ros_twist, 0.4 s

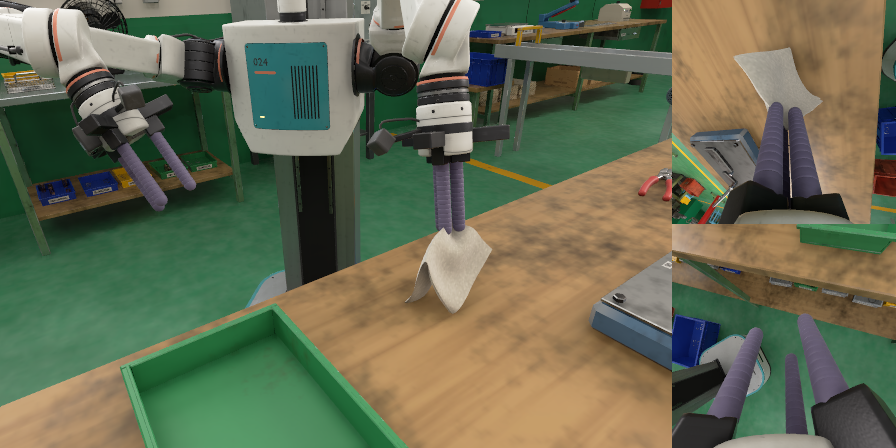R 616 -40 949, 14 55 -82, 94 18 29, 50. L 601 354 921, 26 12 -96, -73 -62 -28, 10. Camera 1143 314 1198, -87 -18 -46, -19 98 -3

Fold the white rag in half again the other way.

right_twist: {linear: {x: 0.001, y: 0.000, z: 0.000}, angular: {x: 0.00, y: 0.00, z: 0.00}}
right_gripper: {position: 0.050}
left_twist: {linear: {x: 0.030, y: 0.088, z: 0.042}, angular: {x: 0.47, y: -0.38, z: -0.08}}
left_gripper: {position: 0.007}
